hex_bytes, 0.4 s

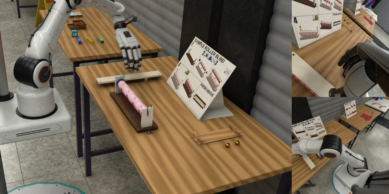R -40 756 1792, 2 100 2, 54 0 -84, 77, tips 21 17 177, 30 115 179, 6 115 178, -18 116 173, -39 119 155. Base. Camera 879, 2 47 88, 100 -5 0

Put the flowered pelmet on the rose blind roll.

8316D59CA7B690EA166FC800800800800800800800800800800800800800800800800800800
